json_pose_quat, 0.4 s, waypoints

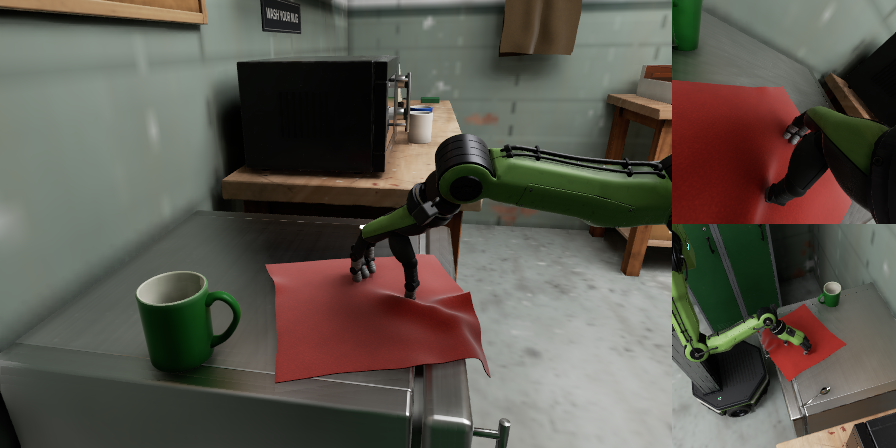R 434 -321 14, 0 -1 -100, 85 -52 0, 79, tips 15 1 124, 21 95 125, 4 93 124, -13 92 122. Camera 389 282 354, 18 -91 -37, -98 -19 -2
{"arm": {"position": [0.434, -0.321, 0.014], "rotation": [0.004, 0.872, 0.489, -0.001], "gripper": 0.079, "thumb": [0.015, 0.001, 0.124], "index": [0.021, 0.095, 0.125], "middle": [0.004, 0.093, 0.124], "ring": [-0.013, 0.092, 0.122]}}

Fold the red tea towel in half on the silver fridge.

{"arm": {"position": [0.433, -0.322, 0.011], "rotation": [0.003, 0.872, 0.489, -0.003], "gripper": 0.083, "thumb": [0.015, -0.003, 0.124], "index": [0.021, 0.092, 0.125], "middle": [0.004, 0.097, 0.125], "ring": [-0.013, 0.093, 0.122]}}
